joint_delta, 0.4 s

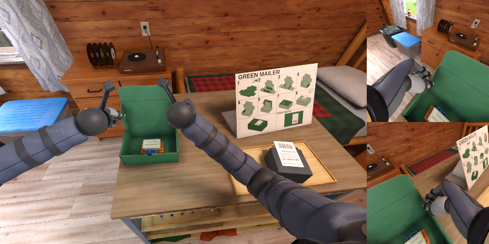R joints 36 13 -40 109 -8 -98 110, 609 -88 189, 54 38 -75, 52 -85 -6, 2, tips 18 40 124, 20 60 127, 4 54 125, -12 51 121, -28 49 109. L joints 66 39 -76 107 24 -76 132, 632 119 188, 45 -49 -75, -68 -73 6, 3, tips 20 -40 125, 21 -62 128, 4 -54 125, -12 -47 121, -27 -50 109. Torso joints 759. Base. Head -12 46. Camera 129 -18 632, 68 -15 -72, -22 -98 0

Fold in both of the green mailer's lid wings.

R499488486494483506509498t496509497i501485495m500498499r500500500l500500500 L493489497506484500512497t493489496i500517495m500502499r501501500l500500500 B500500500
